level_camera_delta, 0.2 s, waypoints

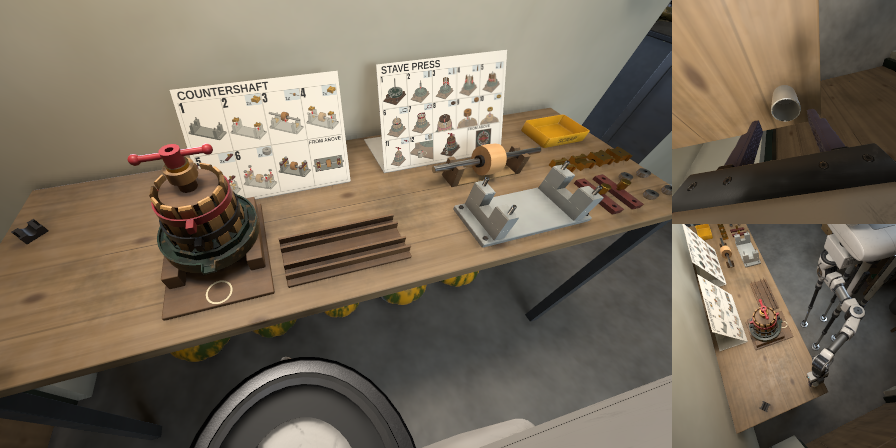R -687 506 151, -27 96 -7, 26 0 -97, 63. Base. Camera 1417, 0 76 65, 100 0 0

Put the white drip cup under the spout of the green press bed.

R502514497500500500500
